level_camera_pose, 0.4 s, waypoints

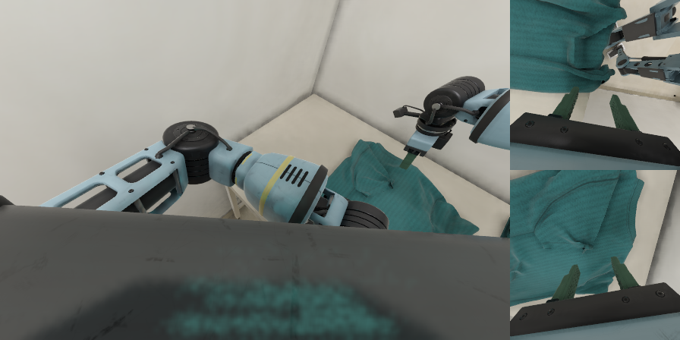R 492 437 318, 24 96 -10, 72 -11 69, 58. L 117 469 63, -17 99 4, -74 -10 -67, 58. Base. Camera 1372, 0 85 53, 100 0 0
R623609329524596490572489569058 L529617266483599504426490433058 B500500500

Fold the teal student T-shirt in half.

R623609329525596490572488569055 L529617266483599503426490433058
